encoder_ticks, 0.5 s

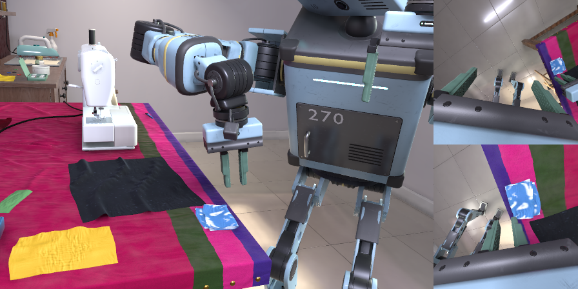R joints 134 42 -103 112 103 -78 30, 460 -158 81, -11 11 -99, 60 -79 -15, 23. L joints 146 28 -83 91 111 -106 67, 506 126 296, 0 0 -100, 0 -100 0, 110. Torso joints 296. Camera 1134 108 375, -87 -40 -29, -44 89 7
3573,2528,877,3325,3219,1160,2391,23,3711,2371,1098,3086,3306,842,2809,110,296

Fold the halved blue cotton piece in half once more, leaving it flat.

3446,2623,917,3206,3361,1192,2128,9,3712,2371,1098,3086,3306,842,2809,110,296
